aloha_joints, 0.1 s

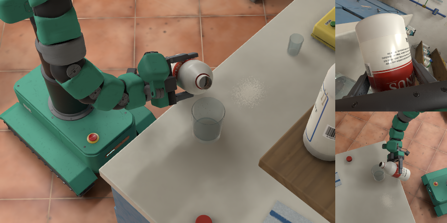R joints 30 21 -2 22 -102 -28 80, 635 12 109, 30 93 -23, -55 36 75, 79. Torso joints 400. Camera 1157 -602 1171, -39 38 -84, 72 70 -1
[0.525, 0.369, -0.039, 0.378, -1.788, -0.490, 1.401, 0.72, 0.400]

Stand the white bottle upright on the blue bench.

[0.521, 0.367, -0.038, 0.380, -1.781, -0.490, 1.328, 0.62, 0.400]
